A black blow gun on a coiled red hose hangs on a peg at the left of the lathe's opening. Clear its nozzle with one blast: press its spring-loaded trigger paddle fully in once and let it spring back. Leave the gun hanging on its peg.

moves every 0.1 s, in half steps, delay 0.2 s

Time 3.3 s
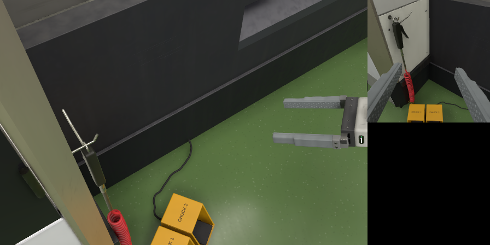C554 R544636350413540531537509593080e615527334

hold
R487504501501496498500
R470508502502490497500
R445514504502482494500
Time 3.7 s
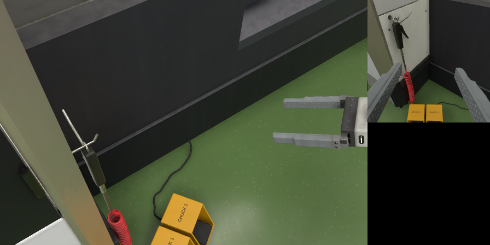C554 R544636351413540531537509593080e615527334

R423518504503474492500
R407522506504470491500
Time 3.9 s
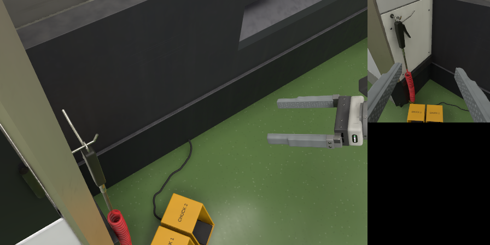C554 R540637351413541527533508594080e614528334

R399522508505466489500
R394524509505464489500e452530514
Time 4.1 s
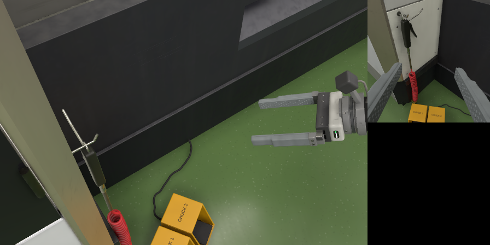C554 R531639351412543519524506597080e610529335

R392524508505464489500e451536516
R395524507505464489500
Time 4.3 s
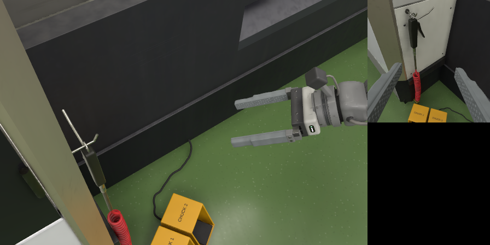C554 R521642352412546509512504599080e605531336

R395522507507464490500
R394524509508464488500
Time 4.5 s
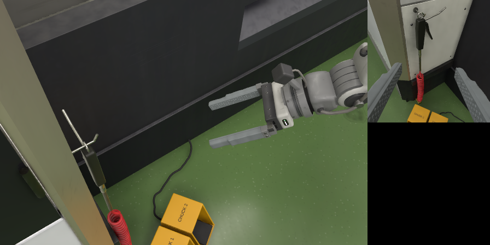C554 R510644353413549498499502600080e600535337

R395524510506466487500
R395522510505466489500
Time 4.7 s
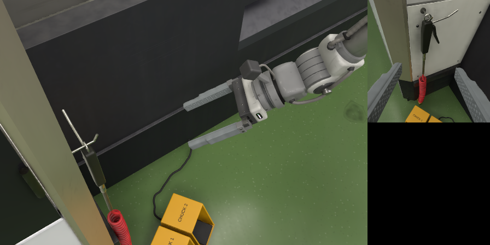C554 R499647354415552488486500599080e593539338

R395524510505464489500
R401522509505466489500
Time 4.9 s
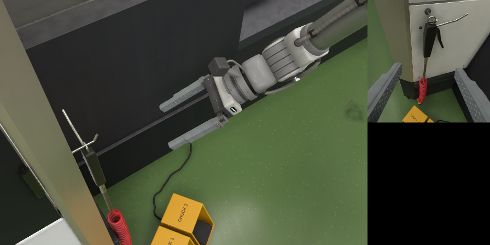C554 R489649354420556479474499597080e585544338

R408520509505470492500
R425516508504476493500
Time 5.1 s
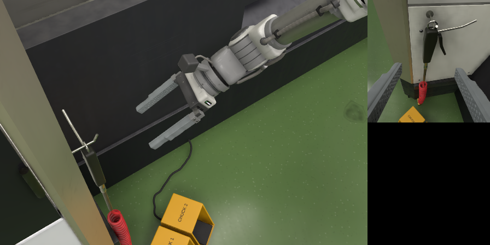C554 R478651355425559470462499592080e574550336

R445512507503482495500
R466506504502488497500
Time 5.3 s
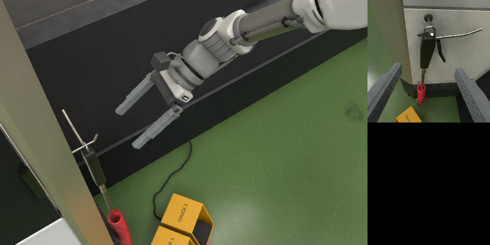C554 R470653356431562463452499588080e565559334

R483502503
hold
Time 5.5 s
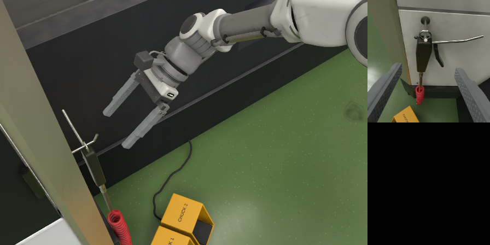C554 R465654356434564460447499585080e560567332

hold
hold
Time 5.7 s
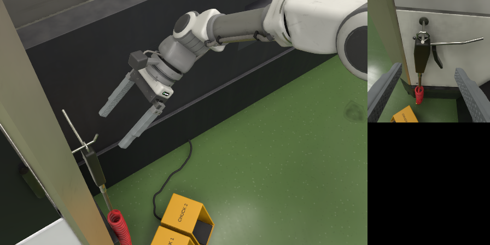C554 R464655357435564459446499584080e558570332

R492516495503500495500
R483532486505500492500
R472548477507498490500
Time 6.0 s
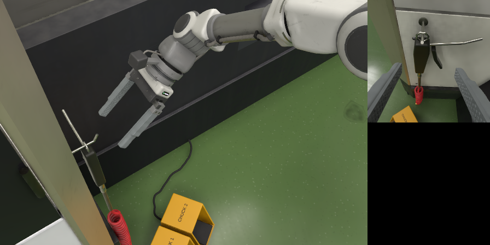C554 R463655357435564459446499584080e558570332

R466554475507498490500
R462556475
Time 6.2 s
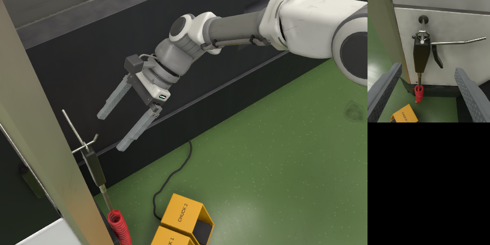C554 R462658355437567460446499584080e556572330

R459550475
R465542480
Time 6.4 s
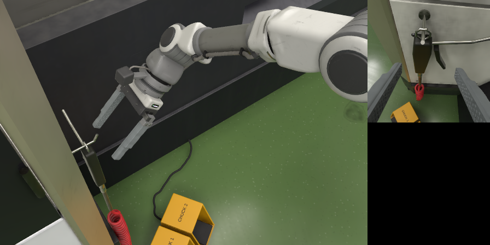C554 R459663353440570461445499584080e553577328

R470534480
R478526486
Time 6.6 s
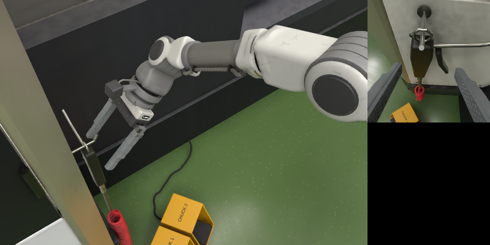C554 R455668350441571461445499583080e550583326

R487518491
R493508496
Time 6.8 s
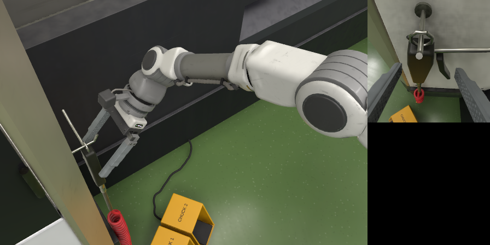C554 R452672348441571461445499583080e549589324

hold
hold
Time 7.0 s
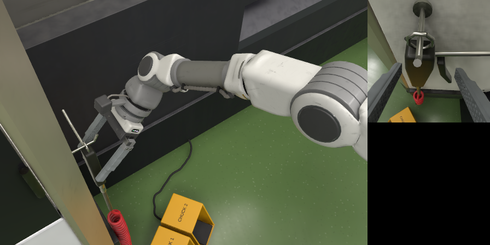C554 R450674347441571461445499583080e548592323

hold
R502500497500500500460
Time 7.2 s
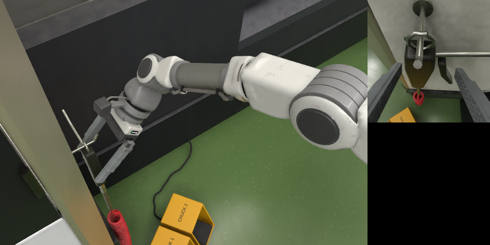C554 R450674347440570462445499584080e548592323

R505500492501500498460
R505498492500500500465
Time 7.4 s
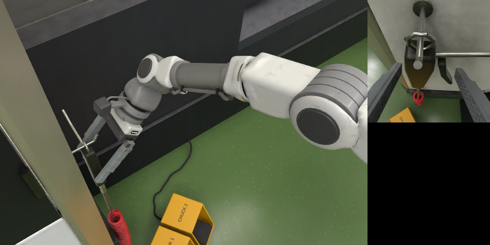C554 R450674347440570462445499584079e548592323

hold
hold
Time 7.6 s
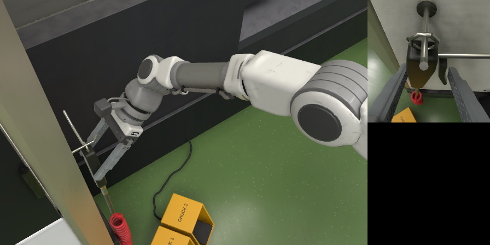C554 R450674346441571462445499583052e548590323

R499498502
hold
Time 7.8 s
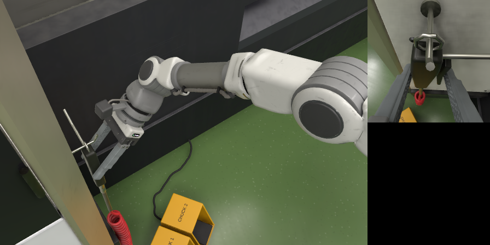C554 R451674346440571462445499584046e548589323

hold
hold
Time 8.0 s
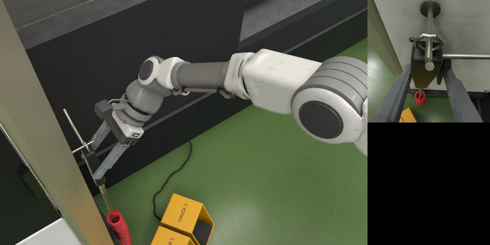C554 R451674346440571462445499583046e548589323

hold
hold
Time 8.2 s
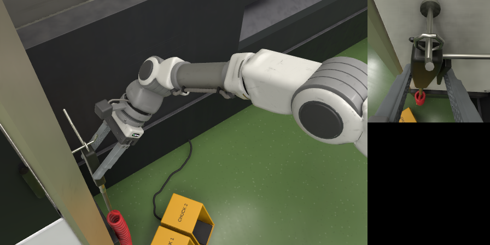C554 R451674346440571462445499583046e548589323

R499496504500500500534
R499494509
R499494509
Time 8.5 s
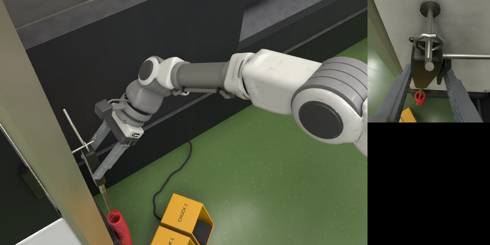C554 R451674346440571462445499583046e548589323

R503498507
R504496505
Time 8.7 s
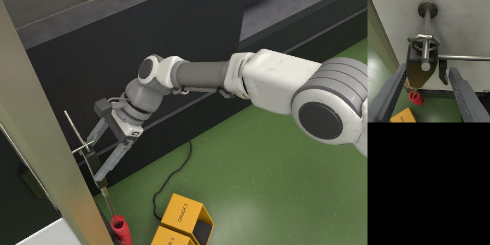C554 R450673346440571462445499583069e548590323

R507492507
R517480511
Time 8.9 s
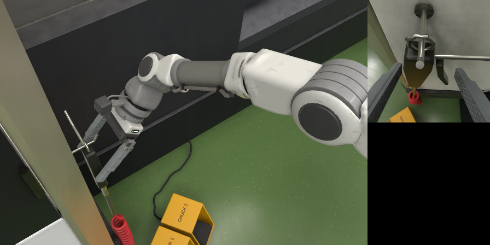C554 R450673347440571462445499583080e548590324

R528466519
R542450527
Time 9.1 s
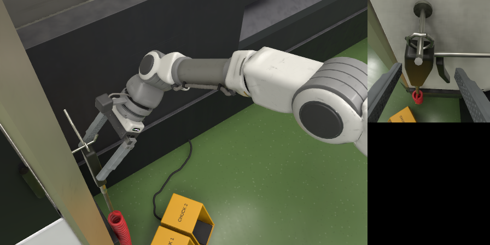C554 R451672348440571462445499584080e548590324

R551442531
R553438532
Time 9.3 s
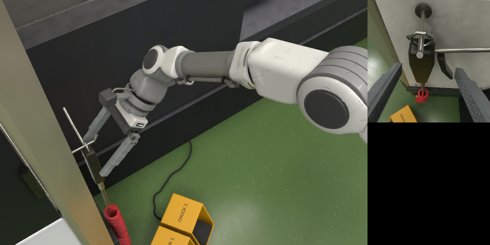C554 R453669350440571462445499584080e550585325

R550442530
R538458523
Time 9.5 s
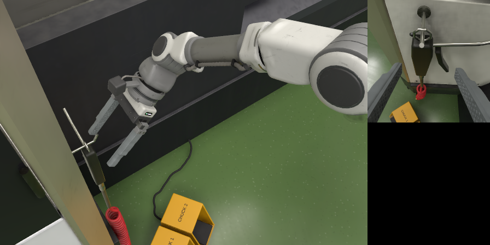C554 R458664353440570462445499584080e552577328

R525472516
R512486508
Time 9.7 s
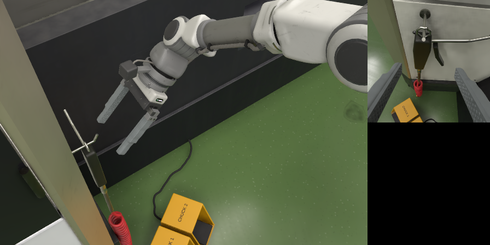C554 R463658356440570462445499584080e555570329

R505494503
hold
